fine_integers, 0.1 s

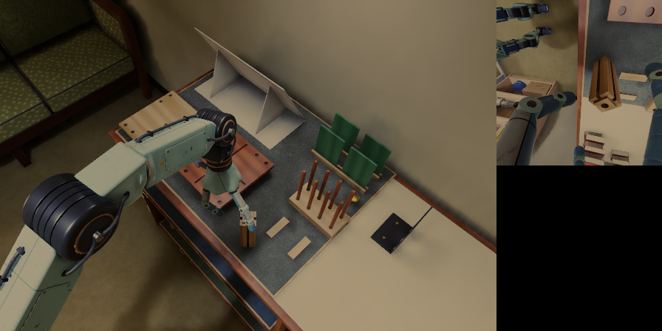R 576 55 1029, -17 -28 -95, 89 -46 -3, 118, tips 0 -14 145, 81 47 141, -81 47 140. Base. Camera 323 -294 1876, 38 40 -83, 73 -69 0
57597,5542,102905,25293,15416,-4443,11823,0,-1421,14543,8065,4686,14057,-8130,4690,14040,0,0,0

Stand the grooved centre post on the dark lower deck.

58973,3809,102342,27491,13582,-1905,11825,0,-1435,14547,8071,4682,14053,-8118,4735,14018,19,7,1
